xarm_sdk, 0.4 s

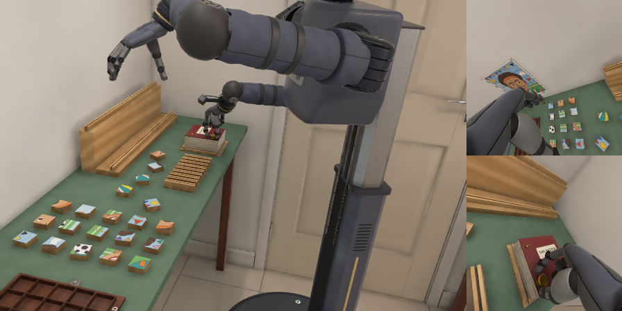R 264 -445 856, 0 0 -100, 32 -95 0, 8, tips 3 29 125, 28 61 125, 6 44 71, -10 40 63, -21 40 57. L 508 -29 1182, 0 0 -100, -100 0 0, 96, tips 15 12 123, 21 -106 124, 4 -106 125, -13 -107 122, -28 -104 102. Base. Camera 466 1025 1470, -17 -89 -42, -98 15 8
right.set_servo_cartesian([264.0, -444.9, 855.7, 179.8, 0.1, 18.7])
right.set_gripper_position(73)
right.move_thumb(2.6, 29.2, 124.7)
right.move_index(28.2, 60.8, 125.4)
right.move_middle(6.4, 44.2, 71.3)
right.move_ring(-10.1, 40.4, 63.0)
right.move_little(-21.4, 39.9, 56.8)
left.set_servo_cartesian([507.8, -29.5, 1182.3, 180.0, 0.0, -90.0])
left.set_gripper_position(850)
left.move_thumb(15.0, 12.0, 123.1)
left.move_index(21.1, -105.6, 124.2)
left.move_middle(4.0, -106.2, 125.3)
left.move_ring(-12.6, -106.9, 121.5)
left.move_little(-28.2, -104.4, 102.2)
base.move(0.0, 0.0, 0.0)

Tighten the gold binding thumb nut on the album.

right.set_servo_cartesian([264.1, -445.0, 855.8, 179.9, 0.1, 18.7])
right.set_gripper_position(0)
right.move_thumb(8.8, 40.0, 124.0)
right.move_index(25.4, 50.2, 123.9)
right.move_middle(6.4, 44.2, 72.5)
right.move_ring(-10.1, 40.5, 64.7)
right.move_little(-21.4, 39.9, 57.6)
base.move(0.0, -0.1, 0.0)
